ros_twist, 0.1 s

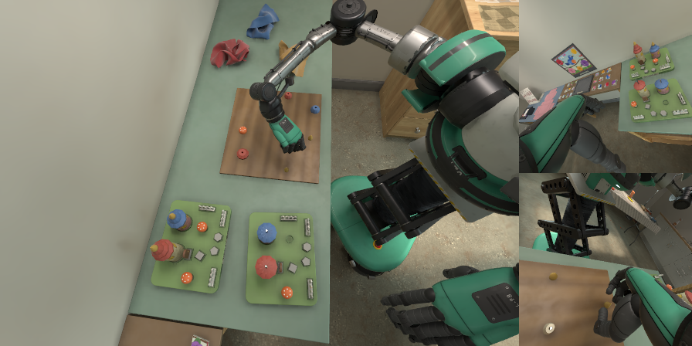R 427 -305 88, 1 0 -100, -42 91 0, 15, tips 17 26 106, 17 67 108, 6 44 74, -10 40 66, -22 39 60. L 438 153 361, 0 0 -100, -100 0 0, 96, tips 15 12 123, 21 -106 124, 4 -106 125, -13 -107 122, -28 -104 102. Base. Camera 655 30 797, -12 -37 -92, -92 39 -3

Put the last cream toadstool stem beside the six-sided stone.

right_twist: {linear: {x: -0.050, y: -0.188, z: -0.059}, angular: {x: -0.03, y: 0.00, z: -0.40}}
right_gripper: {position: 0.015}
right_thumb: {thumb_x: 0.000, thumb_y: 0.000, thumb_z: 0.000}
right_index: {index_x: 0.000, index_y: 0.000, index_z: 0.000}
right_middle: {middle_x: 0.000, middle_y: 0.000, middle_z: 0.000}
right_ring: {ring_x: 0.000, ring_y: 0.000, ring_z: 0.000}
right_little: {little_x: 0.000, little_y: 0.000, little_z: 0.000}
left_twist: {linear: {x: 0.000, y: 0.000, z: 0.000}, angular: {x: 0.00, y: 0.00, z: 0.00}}
left_gripper: {position: 0.096}
left_thumb: {thumb_x: 0.000, thumb_y: 0.000, thumb_z: 0.000}
left_index: {index_x: 0.000, index_y: 0.000, index_z: 0.000}
left_middle: {middle_x: 0.000, middle_y: 0.000, middle_z: 0.000}
left_ring: {ring_x: 0.000, ring_y: 0.000, ring_z: 0.000}
left_little: {little_x: 0.000, little_y: 0.000, little_z: 0.000}
cmd_vel: {linear: {x: 0.000, y: 0.000}, angular: {z: 0.00}}
